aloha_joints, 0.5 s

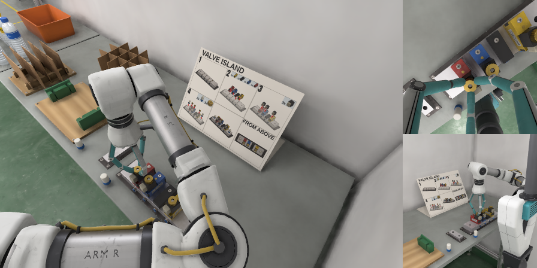R joints 84 50 -67 123 -87 107 50, 381 -152 110, -1 -1 -100, -92 -38 2, 19, tips 0 -16 199, 15 7 199, -12 10 199. Torso joints 299. Base. Camera 215 -532 696, 51 42 -75, 65 -76 2
[1.472, 0.879, -1.172, 2.154, -1.516, 1.870, 0.870, 0.11, 0.000, -0.016, 0.199, 0.015, 0.007, 0.199, -0.012, 0.010, 0.199, 0.299, 0.000, 0.000, 0.000]

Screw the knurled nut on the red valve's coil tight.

[1.491, 0.889, -1.205, 2.151, -1.509, 1.846, 0.948, 0.02, 0.000, -0.004, 0.195, -0.006, 0.002, 0.192, 0.001, -0.005, 0.193, 0.301, 0.000, 0.000, 0.000]
